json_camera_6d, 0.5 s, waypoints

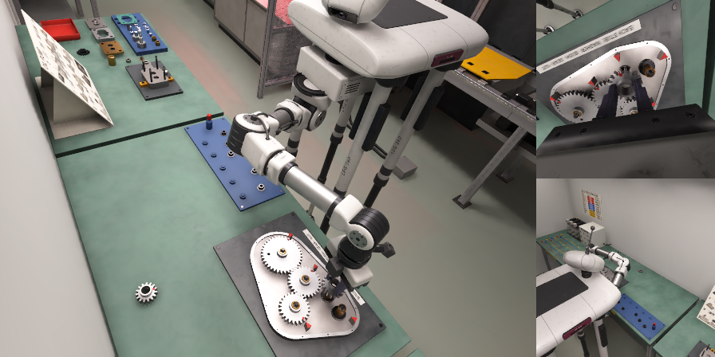R 162 251 822, -13 68 72, 41 70 -59, 28. Base. Camera 832, 13 -68 -72
{"arm": {"position": [0.162, 0.251, 0.822], "rotation": [0.903, -0.214, 0.374, 0.409, 0.697, -0.589], "gripper": 0.028}, "base": [0.000, 0.000, 0.000]}

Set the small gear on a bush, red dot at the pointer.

{"arm": {"position": [0.161, 0.259, 0.831], "rotation": [0.903, -0.214, 0.374, 0.409, 0.698, -0.588], "gripper": 0.001}, "base": [0.000, 0.000, 0.000]}
